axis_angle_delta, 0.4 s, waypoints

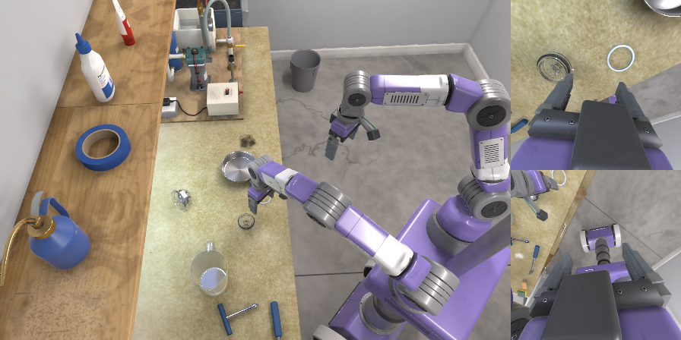R 430 1 390, 0 0 -100, 0 -100 0, 94. L 585 177 79, -1 0 -100, 0 -100 0, 81. Camera 171 644 1245, 38 -40 -84, -74 -67 -1

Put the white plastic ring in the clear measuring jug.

right position: 0.0 0.0 0.0
left position: 4.0 -4.8 -3.7; rotation: 0.10 -0.97 -0.23 0.2
